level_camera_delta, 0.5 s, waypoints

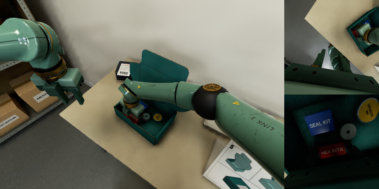R -47 591 346, 0 100 0, 77 0 -64, 92. L -227 345 264, -1 100 3, 100 1 -3, 40. Base. Head 0 50. Camera 607, 0 77 64, 100 0 0

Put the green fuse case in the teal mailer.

R500478500500500500496 L500500500500499500500
